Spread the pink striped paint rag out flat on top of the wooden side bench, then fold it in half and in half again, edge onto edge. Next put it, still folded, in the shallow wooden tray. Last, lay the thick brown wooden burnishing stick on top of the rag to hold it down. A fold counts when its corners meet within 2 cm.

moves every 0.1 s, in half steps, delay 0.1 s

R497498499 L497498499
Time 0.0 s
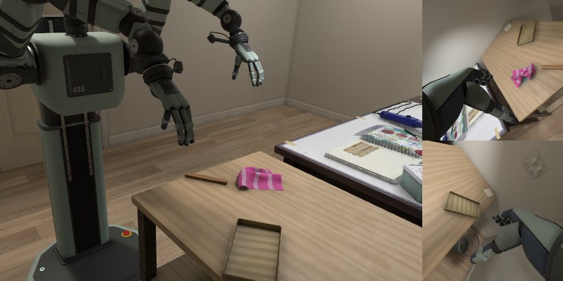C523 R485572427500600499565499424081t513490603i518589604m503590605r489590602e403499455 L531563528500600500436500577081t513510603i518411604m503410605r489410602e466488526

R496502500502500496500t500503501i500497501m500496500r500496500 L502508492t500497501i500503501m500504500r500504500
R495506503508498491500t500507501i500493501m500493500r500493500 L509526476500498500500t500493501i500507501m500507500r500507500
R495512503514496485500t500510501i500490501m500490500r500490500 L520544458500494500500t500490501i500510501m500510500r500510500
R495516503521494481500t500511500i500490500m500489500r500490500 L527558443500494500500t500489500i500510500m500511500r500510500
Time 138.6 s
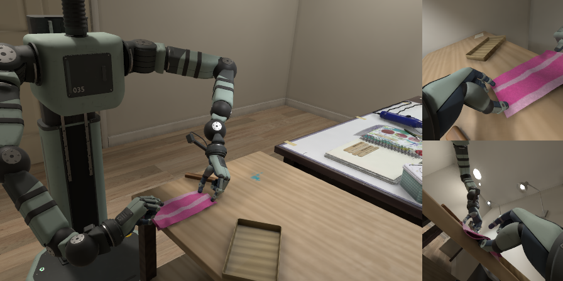C523 R473630434569543559533410528018t513517605i513559606m505536562r492534556e385599431 L504633462460585466436500577025t514487605i513436605m506464561r492466555e515563563

Rt500505500i500495500 Lt499493499i500505499m500500497
Rt500506500i500494500 Lt499499500i500501501r500500498
Rt499506500i500494500 Lt499501501i499499501m500500497r500500498
Rt499506500i500494500 Lt499502501m500499498
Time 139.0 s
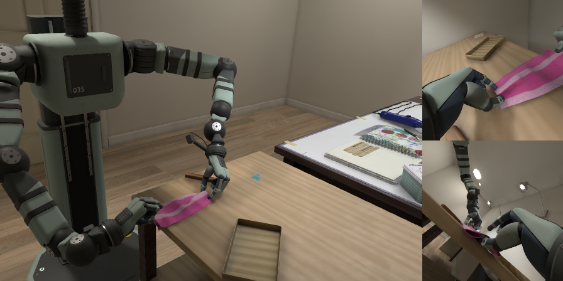C523 R473630434569543559533410528011t513521605i513553606m505536562r492534556e385599431 L504633462460585466436500577008t514476603i514447604m506464557r492466552e515564562

Rt500506500i501494500 Lt499501501m500499500r500499499
Rt500506500i501494500 Lm500500502r500499500
Rt500507499i501494499 Li500499501m500500503r500500501
Rt500507499i501494498 Lr500500502
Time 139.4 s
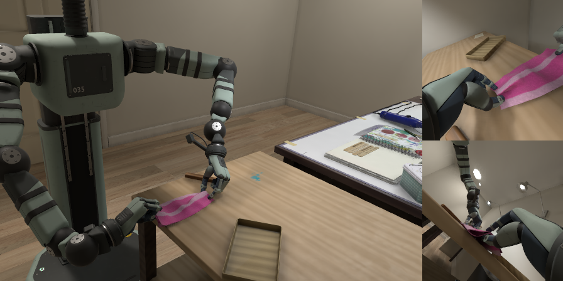C523 R473630434569543559533410528000t513528605i514546606m505536562r492534556e385599431 L504633462460585466436500577009t514476604i513447604m506463556r492466550e515564563

Rt500506499i501495498 Lm500500502r500500502
Rt500506500 Lm500500502r500500502
Rt500504499i500497499 Li499500500
Rt501512496i502489496m500500498r500500498
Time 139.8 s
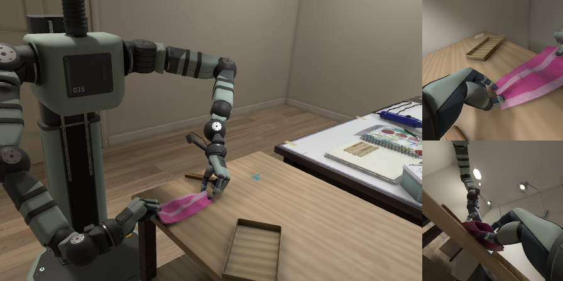C523 R473630434569543559533410528000t513532605i514544606m505536562r492534556e385599431 L504633462460585466436500577009t514476604i513446605m506463559r492466553e515564563

Rt502520492i503481492m500500497 Lm500500501r500500501
Rt503522490i504478490r500500497
Rm500500497
Rt502523490r500500498
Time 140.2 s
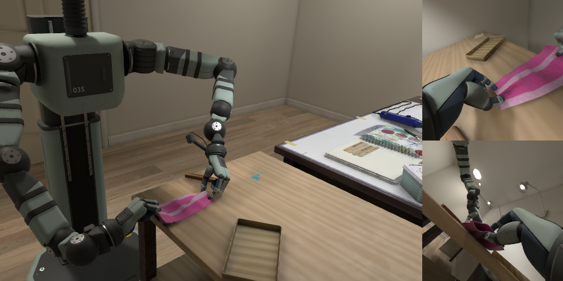C523 R473630434569543559533410528000t512531605i514542605m505537560r492534553e385599431 L504633462460585466436500577009t514476604i513447605m506463560r492466554e515564563

Rm500500497r500500498
R502488503493500508500r500500498 Lt499503500i500498500m500500501
R508476509485500518500m500500497r500500498 Lt499509501i500491501r500500501
R508470509479500524500r500500498 Lt499514501i500484501m499500502
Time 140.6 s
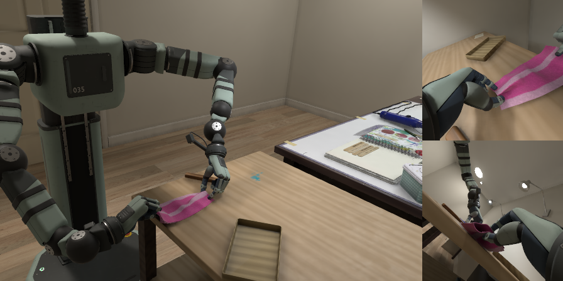C523 R473629434567548557536412531000t512531605i514542605m505537556r492534551e384597429 L504633462460585466436500577010t513477604i513446605m506463561r492466554e515564563

R506472510477502527500m500500498r500500498 Lt499514500i500484500r500500501
R510474513476502530500m500501498r500501498 Lt499513500i500486500m500500501
R513474515476500530500 Lt499510499i500491499
R516474516478500529500e521404488 Li499494499
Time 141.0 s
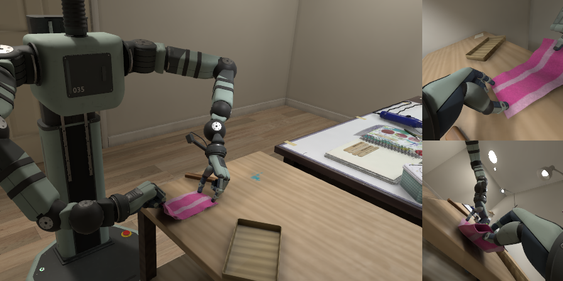C523 R476624436555569546553428544000t512531605i514542605m505537554r492534548e385573417 L504633462460585466436500577033t514491605i513429605m505463562r492466555e515564563

R520474518477500527500r500501499 Lt498505499
R519476521477498527500 Li499497500
R521476520477498527500
R515482514483500522500r500501500 Lt498501500i499499500
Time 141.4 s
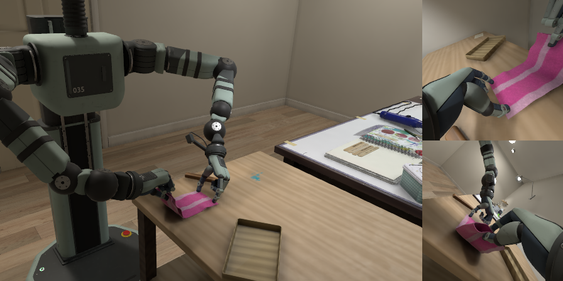C523 R479620439542584535564445554000t512531605i514542605m505538553r492535547e390553416 L504633462460585466436500577038t513495604i513426605m505463562r492466555e515564563

R506490506492500509500 Lt500494501i500507501
Lt501486500i501514500m500500497r500500498
L497500499t501480498i502520498
Li501517498r500500498
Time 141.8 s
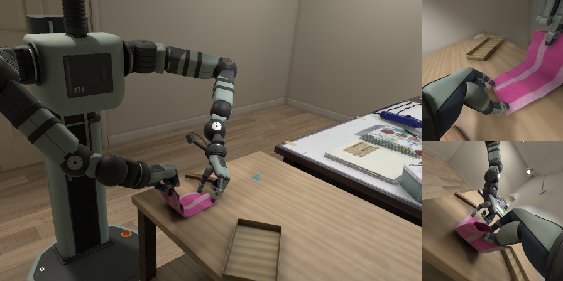C523 R481618441533590528569456558000t512531605i514542605m505538553r492536547e394545418 L504633462460585466436500577027t514488604i513435605m505463561r492466554e515564563

Lt499490498m500500497r500500498
Lt499496500r500500498
Lm500500497r500500498
Lt499500501i499499501m500500497r500500498
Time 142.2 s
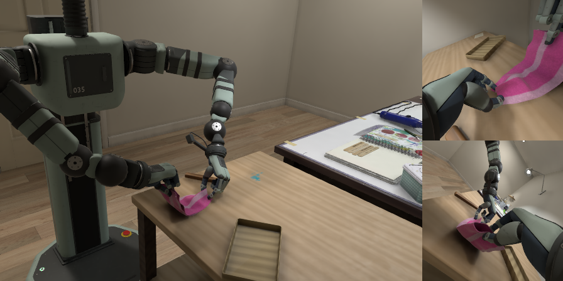C523 R481618441533590528569456558000t512531605i514542605m505538553r492536547e394545418 L504633462460585466436500577008t514476602i514447604m506463558r492466552e515564563

Lm500500498r500500498
Lt499506502i499493502m500500501r499500500
Lt499518502i499481502m500501503r500500503
Lt499527501i499472501m500500506r500501505
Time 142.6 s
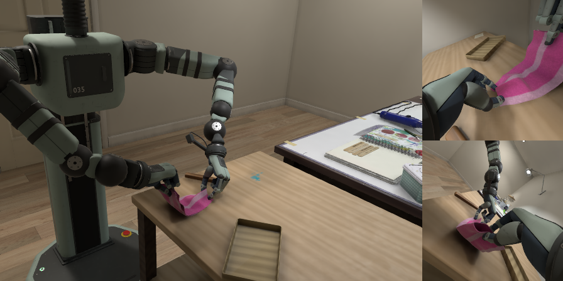C523 R481618441533590528569456558000t512531605i514542605m505538553r492536547e394545418 L504633462460585466436500577009t513476604i513446605m506463556r492466550e515564563

Lt500525499i500475499m500500505r500500505
R498500501 Lt500520498i500481497r500500503
Lt500513497i500488497
Lt500503499i500492498m500500501
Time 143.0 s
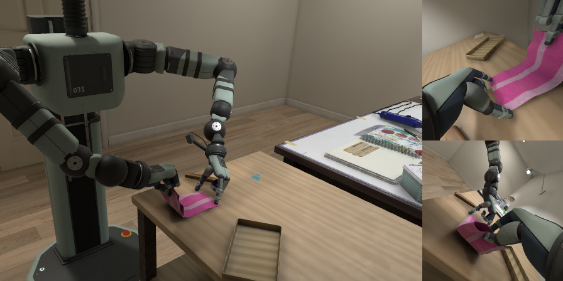C523 R481618441533590528569456558000t512531605i514542605m505538553r492536547e394545418 L504633462460585466436500577055t513507604i513415605m506464562r492466555e515564563

Lt500497500i500497499
Lt500495501
Li500505502
Li500506502
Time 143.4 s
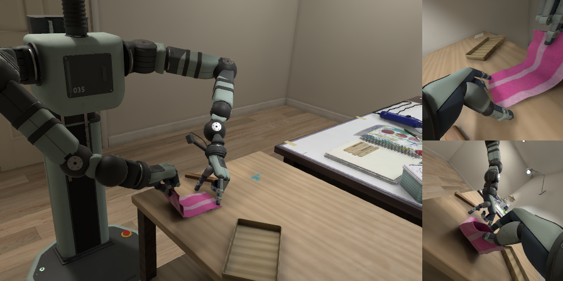C523 R481618441533590528569456558000t512531605i514542605m505538553r492536547e394545418 L504633462460585466436500577056t513505604i513411603m506464562r492466556e515564563

hold
Li500505501
hold
Li499503500
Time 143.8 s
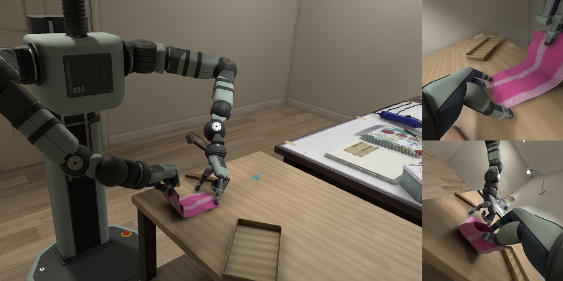C523 R481618441533590528569456558000t512531605i514542605m505538553r492536547e394545418 L504633462460585466436500577052t513504604i513417605m506464562r492466556e515564563

L498498501
L498488501
L499476503
L506466506i500499500
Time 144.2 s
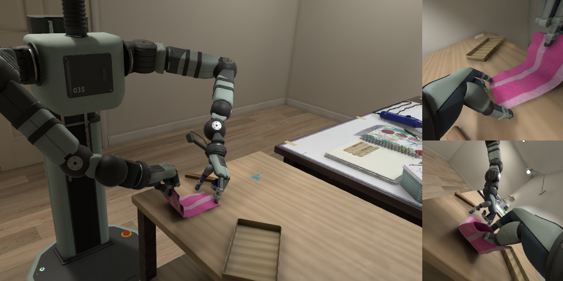C523 R481618441533590528569456558000t512531605i514542605m505538553r492536547e394545418 L504632462460585466436500577051t513504604i512419605m506464562r492466556e515563563

L510464510
L512466514
L515468514i500499500
L510480510
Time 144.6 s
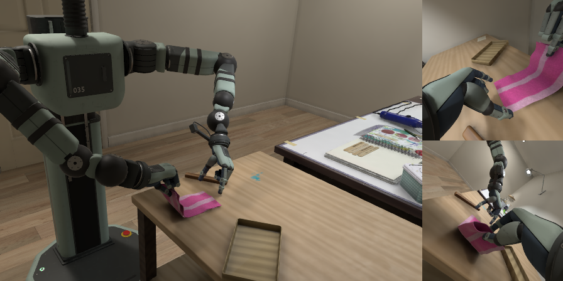C523 R481618441533590528569456558000t512531605i514542605m505538553r492536547e394545418 L506625465460585466436500577051t513504604i512417605m506464562r492466556e515560566

hold
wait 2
L497498499
hold
L496498498
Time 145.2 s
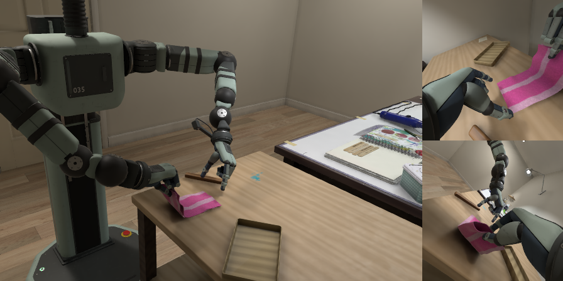C523 R481618441533590528569456558000t512531605i514542605m505538553r492536547e394545418 L508623465460585466436500577052t513504604i512417605m506464562r492466556e515559568

hold
L497498499
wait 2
R509496508490500510500 L512488514t499496500i500504500
R522492517483502522500 L530476529t499492500i500507500
